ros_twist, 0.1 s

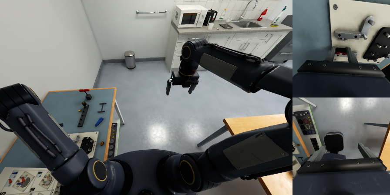R 394 -206 370, 0 0 -100, 0 -100 0, 110. L 244 517 30, -27 0 -96, 0 -100 0, 38. Base. Camera 48 -5 773, 62 -5 -78, -8 -100 0

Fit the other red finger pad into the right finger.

right_twist: {linear: {x: 0.000, y: 0.000, z: 0.000}, angular: {x: 0.00, y: 0.00, z: 0.00}}
right_gripper: {position: 0.110}
left_twist: {linear: {x: -0.001, y: -0.003, z: 0.081}, angular: {x: 0.00, y: 0.00, z: 0.00}}
left_gripper: {position: 0.038}
cmd_vel: {linear: {x: 0.000, y: 0.000}, angular: {z: 0.00}}
